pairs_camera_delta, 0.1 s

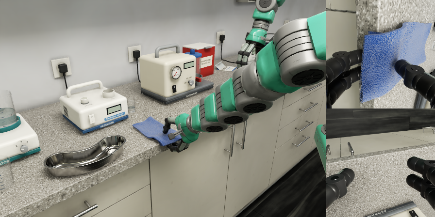R 332 -160 1028, -24 95 18, -73 -5 -69, 62, tips 0 -40 146, 12 39 147, -12 39 147. L 21 100 900, -48 36 80, -43 -89 14, 33, tips 0 25 145, 12 -25 146, -12 -25 147. Camera 473, -2 -91 -41

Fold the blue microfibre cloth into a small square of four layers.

R: position x=+0 y=+0 z=+0 grip=-1 thumb thumb_x=+0 thumb_y=+0 thumb_z=+0 index index_x=+0 index_y=+0 index_z=-1 middle middle_x=+0 middle_y=+0 middle_z=+0 | L: position x=+0 y=-1 z=-1 grip=-8 thumb thumb_x=+0 thumb_y=-4 thumb_z=+0 index index_x=+0 index_y=+5 index_z=+0 middle middle_x=+0 middle_y=+5 middle_z=+0
